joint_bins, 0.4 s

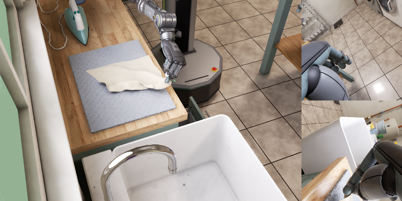R joints 28 23 76 8 -52 -22, 799 -459 923, 27 -46 -85, 94 33 12, 0, tips 7 58 146, 22 47 144, 7 55 74, -12 51 67, -26 50 60. L joints 32 13 97 9 -91 10, 729 266 1006, 0 0 -100, -100 0 0, 114, tips 18 13 147, 25 -124 148, 5 -124 149, -15 -125 145, -33 -123 122. Torso joints 869. Camera 1721 -848 1879, -64 21 -73, 34 94 -3

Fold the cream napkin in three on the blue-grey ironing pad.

133 129 116 138 131 117 0 128 128 128 128 128 128 128 128 128 128 128 128 128 128 128 128 128 128 128 128 128 255 128 128 128 128 128 128 128 128 128 128 128 128 128 128 128 128
